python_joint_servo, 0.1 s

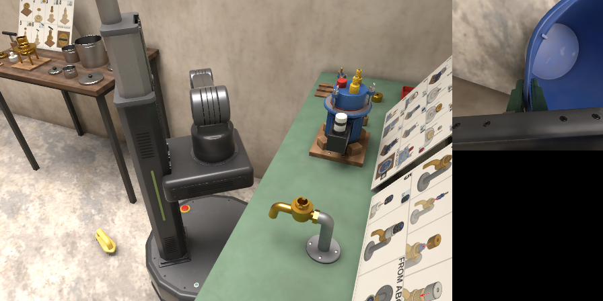R joints -87 112 32 15 37 -10, 120 575 232, -15 1 -99, -99 8 15, 10. Torso joints 320. Base. Camera -49 -948 1459, 12 78 -61, 98 -20 -6
arm.servo_j([-1.517, 1.959, 0.553, 0.255, 0.642, -0.176])
arm.gripper.move(0.010)
torso.move(0.320)
base.move(0.000, 0.000, 0.000)

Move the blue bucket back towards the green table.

arm.servo_j([-1.489, 1.896, 0.617, 0.356, 0.655, -0.286])
arm.gripper.move(0.000)
